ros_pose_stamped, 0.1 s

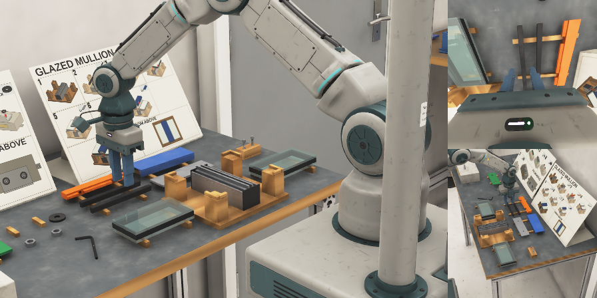R 652 122 915, 0 0 -100, 100 2 0, 32. Base. Camera -609 947 1558, 70 -62 -36, -67 -74 -3
pose: {position: {x: 0.6516, y: 0.1216, z: 0.9153}, orientation: {x: 0.700, y: 0.714, z: 0.001, w: 0.001}}
gripper: {position: 0.0319}
base: {forward: 0.0000, left: 0.0000, turn_left: 0.000}

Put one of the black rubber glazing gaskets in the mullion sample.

pose: {position: {x: 0.6522, y: 0.1204, z: 0.9091}, orientation: {x: 0.700, y: 0.714, z: 0.001, w: 0.001}}
base: {forward: -0.0001, left: 0.0000, turn_left: 0.001}
